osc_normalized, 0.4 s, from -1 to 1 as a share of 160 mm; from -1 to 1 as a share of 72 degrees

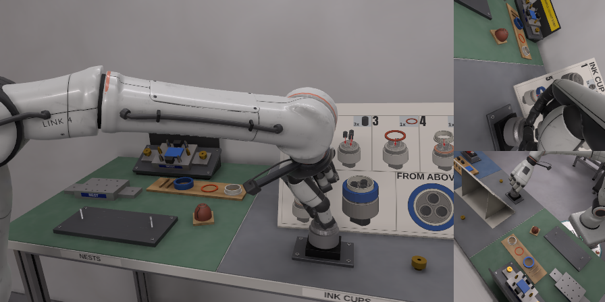R 618 -261 961, 32 -28 -91, 64 77 -1, 0, tips 25 51 155, 26 77 157, 9 64 88, -14 62 79, -31 60 72. Camera -6 -560 1350, 72 62 -33, 64 -77 -6

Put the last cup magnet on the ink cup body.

[-0.003, 0.002, -0.022, 0.000, 0.000, 0.004, 1.00, -0.002, 0.007, -0.001, -0.004, -0.005, -0.006, 0.000, 0.000, 0.007, 0.000, 0.000, 0.000, 0.000, 0.000, 0.000]
